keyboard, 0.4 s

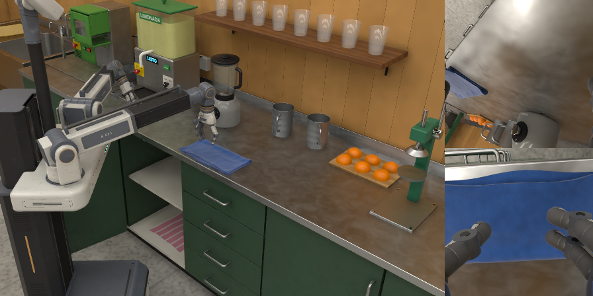R -60 1062 1978, 0 100 1, -72 -1 69, 50, tips 0 -34 145, 12 33 146, -12 33 147. L -432 1071 2345, 52 79 -32, 8 33 94, 126, tips 0 75 146, 12 -74 147, -12 -74 147. Camera 2073, 0 49 87, 100 -1 0

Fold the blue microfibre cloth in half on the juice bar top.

R> d23 f53 w25 i1
